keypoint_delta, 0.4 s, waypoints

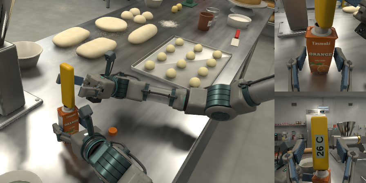R -124 383 560, -54 -44 -72, -80 0 60, 69. L -132 503 547, -60 21 77, 79 0 61, 60. Camera 558, 6 57 82, 99 -11 0

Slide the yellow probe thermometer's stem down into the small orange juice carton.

R534478546510502493491500507 L504499494518500514483500487
